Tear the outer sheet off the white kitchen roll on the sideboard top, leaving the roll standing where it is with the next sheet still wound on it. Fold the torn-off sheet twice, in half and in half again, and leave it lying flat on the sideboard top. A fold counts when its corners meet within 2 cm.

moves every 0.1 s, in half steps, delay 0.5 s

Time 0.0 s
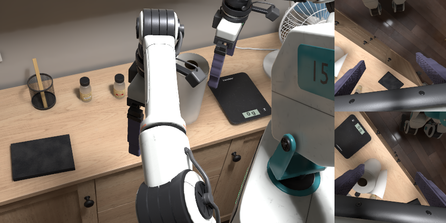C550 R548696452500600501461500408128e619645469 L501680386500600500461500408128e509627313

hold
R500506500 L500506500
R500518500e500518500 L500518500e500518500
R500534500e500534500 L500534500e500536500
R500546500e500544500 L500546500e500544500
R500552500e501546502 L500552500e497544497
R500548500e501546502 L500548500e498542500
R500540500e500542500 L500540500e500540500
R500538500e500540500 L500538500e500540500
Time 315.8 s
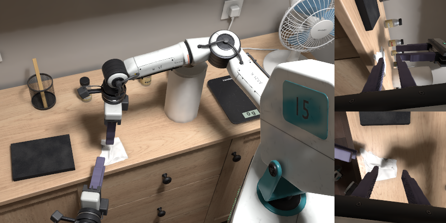C550 R475768447491600501493499600068e553689468 L469772420507509599501400509030e481739283

hold
hold
hold
R490512491501504496460
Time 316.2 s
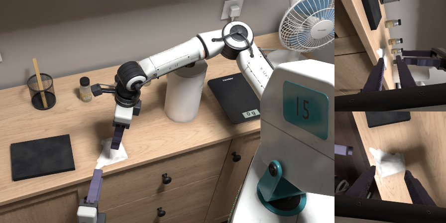C550 R480762441483599502507500600073e559684471 L468771413507508599501400508030e481737278

R478524480500506492460
R470532474501508488460
R466534471501510488500
R463536468501512488460
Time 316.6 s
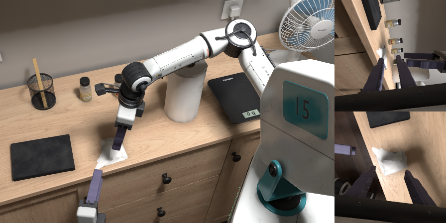C550 R481761440483598501509500600073e559684471 L468772413507508599501400508030e481737278

R463536468501510488480
R466538473503510488500
R471538476502508492500
R483540485501504496500
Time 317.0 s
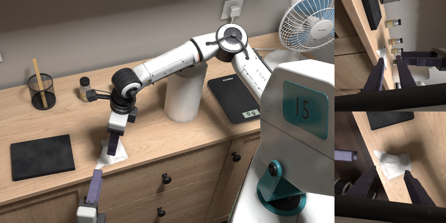C550 R477765436489599502513499599060e551686466 L468772413507508599501400508030e481737278

R495540495
R500532500
R500520502
R500508502
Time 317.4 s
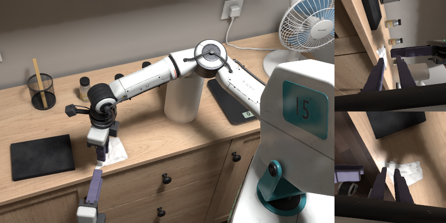C550 R469773430499600504521497598019e538692454 L468772413507508599501400508030e481737278

hold
hold
R500506502500500500495
R500506502500500500491
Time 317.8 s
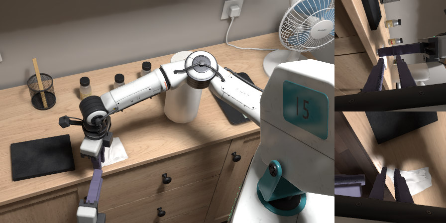C550 R467782428501600504522496597019e534697451 L468772413507508599501400508030e481737278

R501506504
R500506506502500499500
R500506506
R501506504502500499495
R502506507502500499495
R502506507504500499500
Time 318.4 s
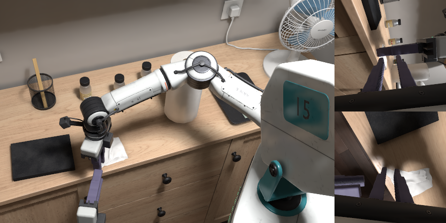C550 R467782428501600504522496597019e534697451 L468772413507508599501400508030e481737278

R502506507504500499500
R503506505504500499500
R502506507
R503506505502500499500
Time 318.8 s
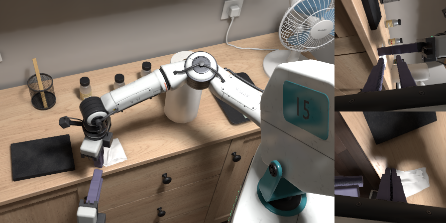C550 R467782429501600505522494597002e534697451 L468772413507508599501400508030e481737278

R503506505
R503506505502500499500
hold
R501506502
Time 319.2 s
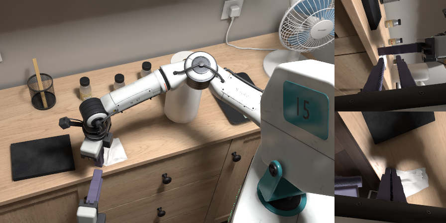C550 R467782429501600508522492597002e534696450 L468772413507508599501400508030e481737278

hold
hold
R501500502
R501494502500500498514
hold
R500494498
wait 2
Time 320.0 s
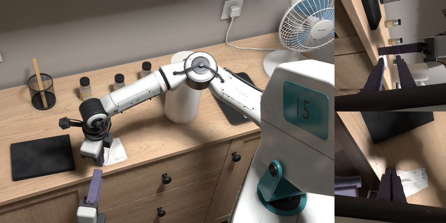C550 R467782430502600509522491597002e534696450 L468772413507508599501400508030e481737278

hold
R500500502500500500504
hold
R500496500500500500503
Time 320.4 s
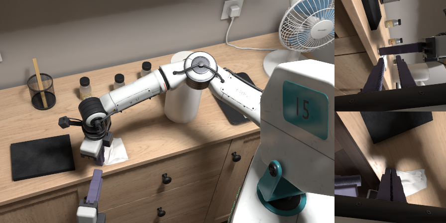C550 R467781430502600509522491597010e534696450 L468772413507508599501400508030e481737278

R500488500
R500482500500500502512e500484498
R502476500498500501500
R502472499494500500504
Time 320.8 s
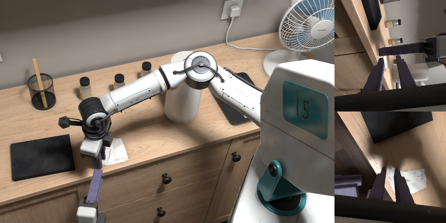C550 R467781430502600509522491597020e534696450 L468772413507508599501400508030e481737278

R504474501489500501500
R506482501487500503500
R504490501489500501500
R500496500496500501500
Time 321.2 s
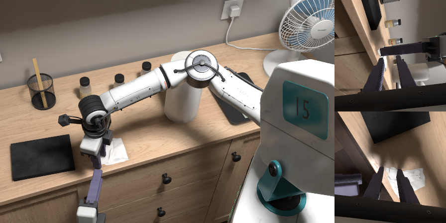C550 R467778430502600509522491597035e534694450 L468772413507508599501400508030e481737278

hold
hold
R505502512500518500492 L508502500501502494500
R510502525500536500500 L516504500503504486500
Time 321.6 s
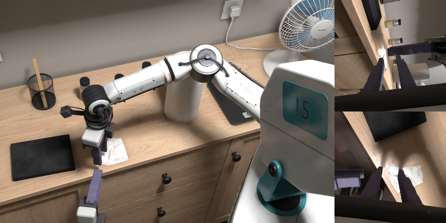C550 R468773430500600502522498597039e537692453 L468772413507508599501400508030e481737278

R514502534500550500500 L529504499506506477500
R517504537500556500500 L541504500508508469500
R518504542500558500500 L548506500511510466500
R516504541500560498500 L549506500511512464500
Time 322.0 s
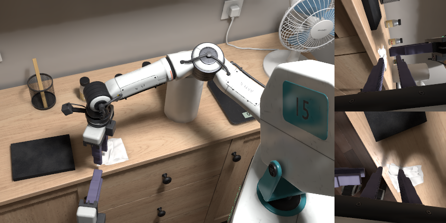C550 R468773430500600500524500597039e538692455 L468771413508508599500400508030e481738279

R517504539500560498500 L549506500512512462500
R517504539500558500500 L548506500512512462500e508522517
R515508537500552500500 L546506505510512461500e507524522
R513516530500544500500 L544506513510512461500e509530529
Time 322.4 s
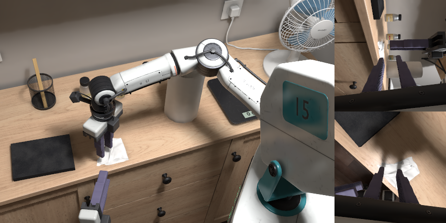C550 R471773437500600500554500584031e541691458 L474772413513503599485401505030e482740279

R508528518500526500500 L541508519512510462500e513534536
R502536507 L538504522512510462500
R500532500 L535504525512512462500
R498520500 L532506527512512462500
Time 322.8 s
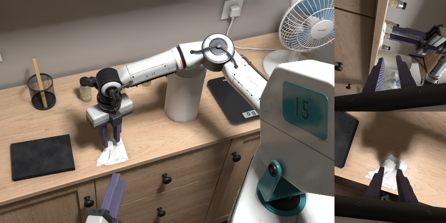C550 R475774446500600500585500552031e546690463 L485774412520489597457410499030e484745282

R500510500 L533506525509510463500
L531506522508510467500
R499508498500496498500 L520504518506506475500
R498508493500488498500 L513504514504504483500
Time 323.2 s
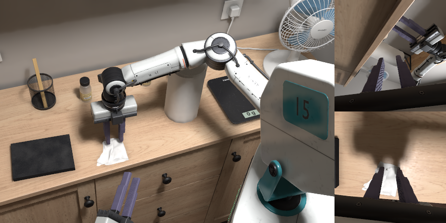C550 R477781450500600500594500533031e547693465 L495775417523473593430429497030e488754292

R495508486500478500500
R493508480500470500500
R492508473500462500500 L498500500500500500500
R493508469500458500500 L500500500
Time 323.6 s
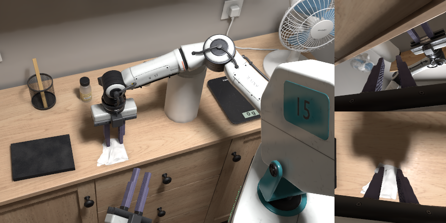C550 R476781450499600500594501533031e547693465 L501776421522461590415448498030e492760299

R496508466498456500500e487498486
R499508465499456498500e489500487
R500508467500460500500
R501508471500464500500
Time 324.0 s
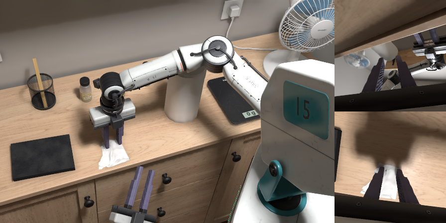C550 R475781447500600500587500549031e545694463 L503776423521458588411454499030e494762302

R501508480498474500500
R502508484499484498500
hold
R503508495500496500500
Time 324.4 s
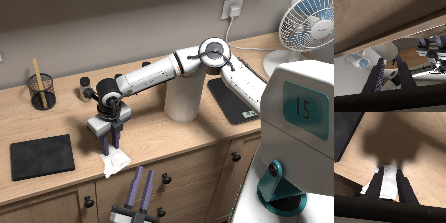C550 R474781441500600500568500574031e543693461 L503776423521458588411454499030e494762302

hold
hold
R501508504
R498508514
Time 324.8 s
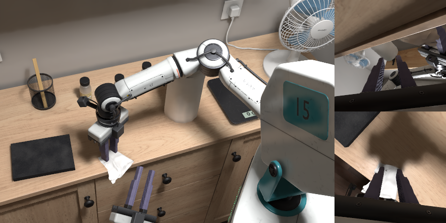C550 R474781437500600500556500583031e542694460 L503776423521458588411454499030e494762302

R493508527
R490508539 L498500500
R488508548 L495500497499498506500
R488508555 L491500494497496512500
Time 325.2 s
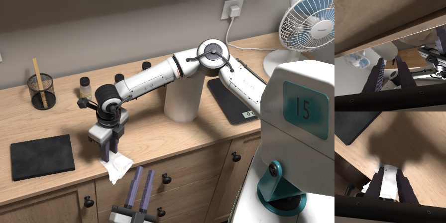C550 R474781437499600501554500584031e542694460 L503776423521458588411454499030e494762302

R487508552 L485498488493494521500
R488508547 L480496482490492531500
R492508533 L474494479489490536500
R496508524 L474496479490488539500
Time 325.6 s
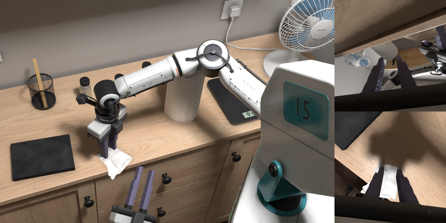C550 R472781443499600500554500584031e543696461 L503776423521458588411454499030e494762301

R498508514 L472496479490488539500e480464458
R500506506 L472496479488490538500
R501498502 L470494482488490538500
R501488502 L468494488488490538500
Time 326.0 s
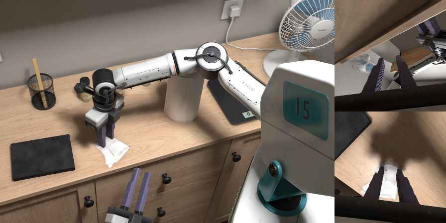C550 R470781452500600500554501584031e542697461 L500776420522465591419441498030e491758296

R500474498 L465494493488490538500
R502466490 L464494495490488539500
R509472471500500498500 L462494496490488539500
R514484452 L461496498488490538500
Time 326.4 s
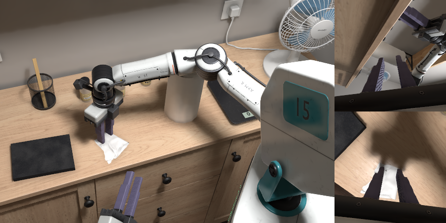C550 R469781455500600500554500584031e542698461 L494775415522480595440420497030e486751286

R518490438502500499500 L461494498489490536500
R518494437502500499500 L465494499490490532500
R516498446502500499500 L473494499494492525500
R512500462 L482496499496494516500
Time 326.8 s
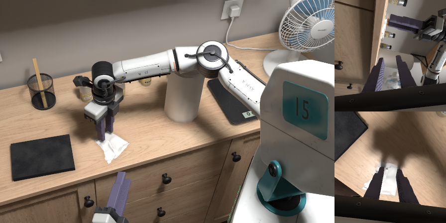C550 R469777454500600500554500584031e543696461 L487773414518494598466406500030e484745280

R507500481 L494500499498498508500
L498500500
hold
R500500500
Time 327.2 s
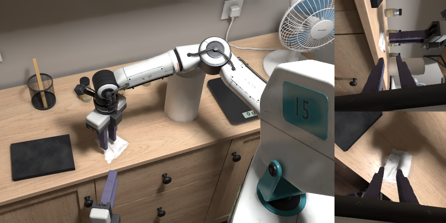C550 R473774440501600502554498584031e543691460 L478772413509507599496400507030e483740277

hold
hold
hold
L502500499
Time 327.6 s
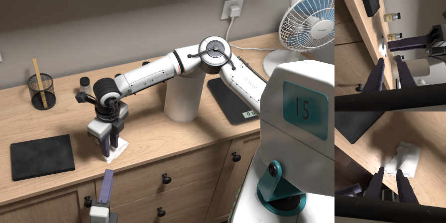C550 R474774437501600503554497584031e543690459 L476772413508509599501400509030e483740276

hold
L500500500
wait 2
R500506500500498498489
R500510498500496498500
R503516497500494500500e497498497
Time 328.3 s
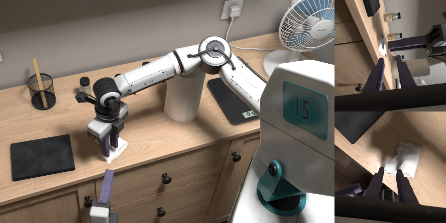C550 R474774437501600502554497584031e543690459 L476772413508509599501400509030e483740276

R503518497502492500500e499500498
R502516499502492500500e498506500
R500518498500492500500e498510501
R500518498e498508501
R500518498500498500500
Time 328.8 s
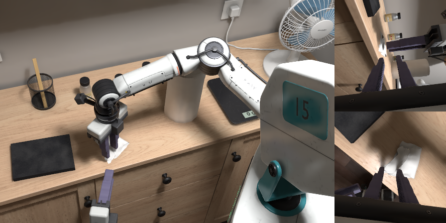C550 R474775437502600503553497585031e542691459 L476772413508509599501400509030e483740276

R500516500
R500512500
hold
R502506500500500500495
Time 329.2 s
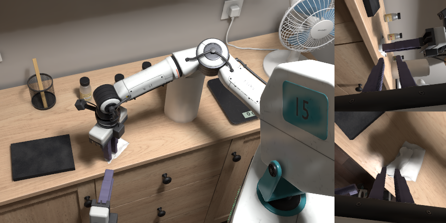C550 R475779436502600503548496588020e542692459 L476771413508509599501400509030e483740276

R501506502
R501506502500500498490
R501506502500500498490
R503506505
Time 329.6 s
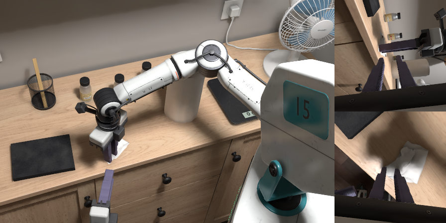C550 R475782436501600504547496588020e541693459 L476771413508509599501400509030e483740276

R504506507502500499500
R504506507502500499495
R503506505502500499500
R504506507503500497495
R504506507505500497500
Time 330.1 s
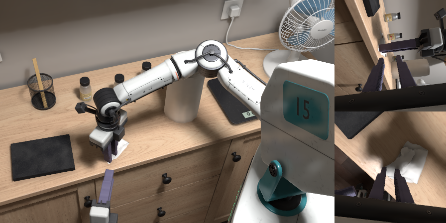C550 R475782436502600504547496588020e541693459 L476772413508509599501400509030e483740276

R505506505505500497500
R505506505
hold
hold
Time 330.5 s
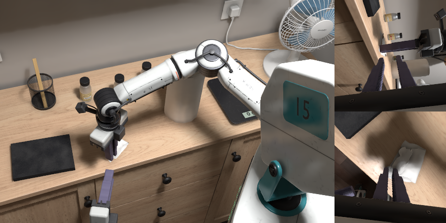C550 R475782437502600505547494588002e541693459 L476772413508509599501400509030e483740276

hold
hold
hold
hold
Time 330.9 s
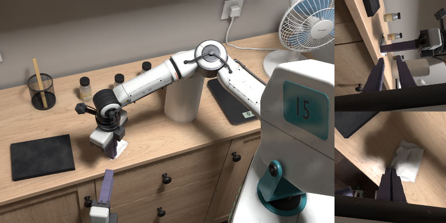C550 R476782438503600507547492588002e541693458 L476772413508509599501400509030e483740276

hold
R503504505
R503500505502502499506
R501496502
R502494500500500498512
R500494500
R500496500500500500510
R500498500
R500496500500500500512
R502486499
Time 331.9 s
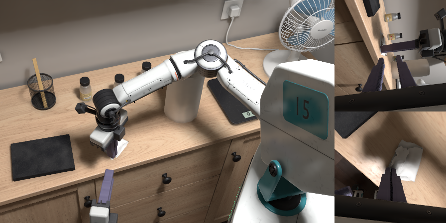C550 R476781438504600508547491588002e541692458 L476772413508509599501400509030e483740276

R505474497500500500506
R509468496
R512468495
R510476494
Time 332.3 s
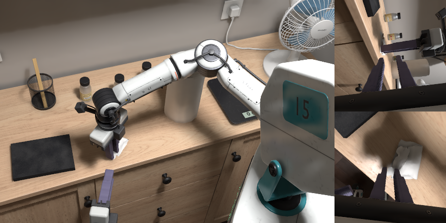C550 R476780438504600508547491588027e541692458 L476772413508509599501400509030e483740276

R507486496
R505494497
hold
hold
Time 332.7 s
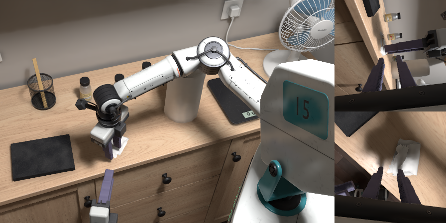C550 R478775437504600508547491588036e543688459 L476772413508509599501400509030e483740276

hold
R500504502500482500477
R499508504498462500500
R497510505498450500500
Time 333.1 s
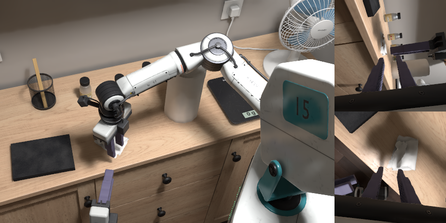C550 R479772436504600508547491588036e543687459 L476772413508509599501400509030e483740276

R496510507498442501500
R497510505498438501500
R497512505498438500500e508506508
R497512505498442500500
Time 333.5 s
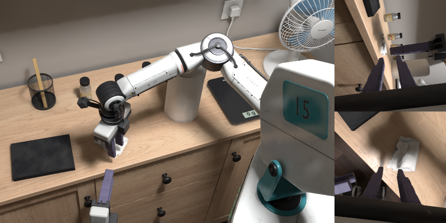C550 R479772437504600508538491592036e544687459 L476772413508509599501400509030e483740276

R499514506500446502500
R499522504500464502500 L500500500
R500530500500484500500
R500528500
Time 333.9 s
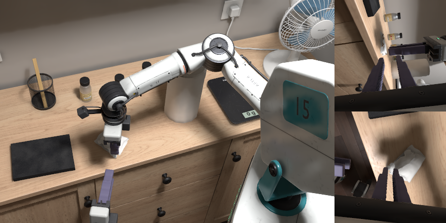C550 R478775438500600507490493599013e545690462 L476772413508509599501400509030e483740276

R500520500
R500510500
R500506500500500500496
hold
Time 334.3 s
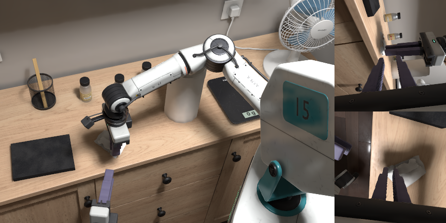C550 R478780439497600507463493593013e546693464 L476772413508509599501400509030e483740276

R500506502500500500494
hold
R499506504502502500495
R499506504504502501500
R500506506504500501500
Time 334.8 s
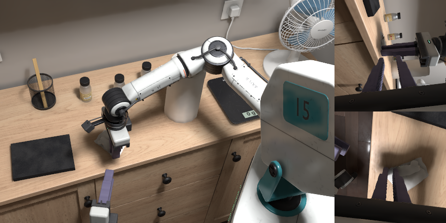C550 R478782439497600507462493592013e546694464 L476772413508509599501400509030e483740276

R500506506506500501500
R499506506506500501500
hold
hold
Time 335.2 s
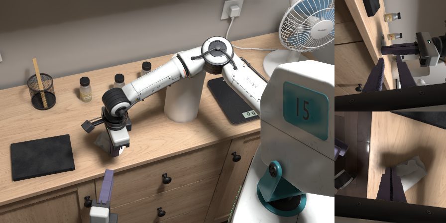C550 R477782439496600508463491592002e545694463 L476772413508509599501400509030e483740276

hold
hold
R501502502
R501498502502502500510
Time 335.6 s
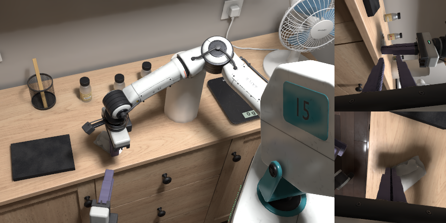C550 R477782440495599511462488592002e545693463 L476772413508509599501400508030e483740276

R500494502
R500492500500500500500
R500494500
R500496500
R500496500
R500492500500500500512
R505480503
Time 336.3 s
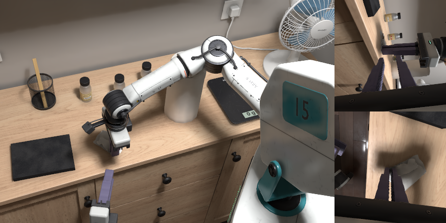C550 R477781440495599511463488592012e546693463 L476772413508509599501400509030e483740276

R511468505500500500516
R519462507
R523462508
R518474509
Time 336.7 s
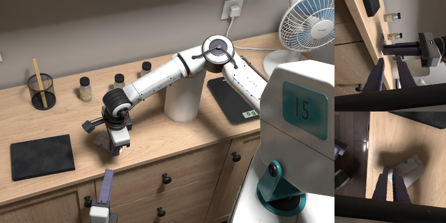C550 R477779440495599511463488592024e546692463 L476772413508509599501400509030e483740276

R511486505
hold
R500498500
hold
